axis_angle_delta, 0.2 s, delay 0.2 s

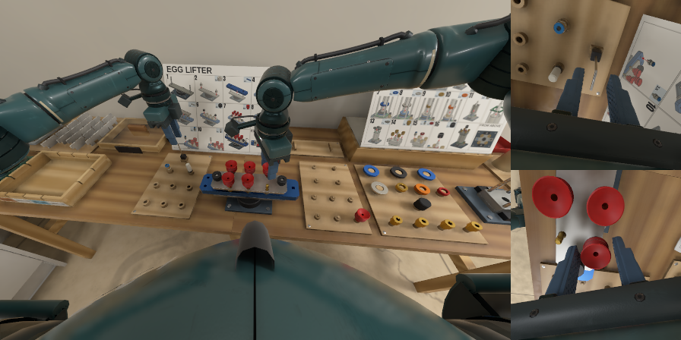R 411 -36 117, 1 0 -100, 95 30 1, 40. L 557 261 107, 0 0 -100, 100 -7 0, 29. Base. Head 0 49. Camera 107 0 456, 66 0 -75, 0 -100 0

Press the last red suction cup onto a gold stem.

right position: 0.0 0.0 -0.2; rotation: -0.74 -0.57 0.36 0.1; gripper: 4.3
left position: 0.0 0.0 -0.1
